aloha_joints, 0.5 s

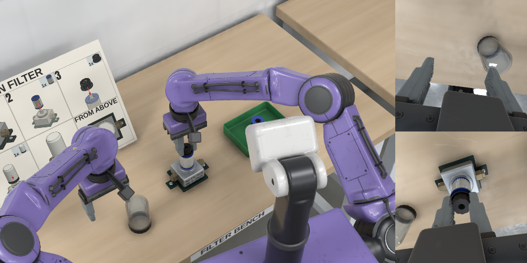R joints 129 2 42 75 -13 -80 62, 553 -28 121, 0 0 -100, 8 -100 0, 25. L joints 150 39 34 114 -29 -80 78, 450 208 143, 0 0 -100, 18 -98 0, 78. Torso joints 654. Base. Camera -369 321 1300, 61 -25 -75, -40 -92 -2
[2.612, 0.682, 0.599, 1.992, -0.511, -1.403, 1.363, 0.83, 2.247, 0.033, 0.734, 1.305, -0.226, -1.392, 1.082, 0.27, 0.654, 0.000, 0.000, 0.000]

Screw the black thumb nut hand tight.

[2.611, 0.683, 0.598, 1.990, -0.512, -1.403, 1.361, 0.83, 2.361, -0.143, 0.495, 1.301, 0.078, -1.293, 2.053, 0.00, 0.654, 0.000, 0.000, 0.000]
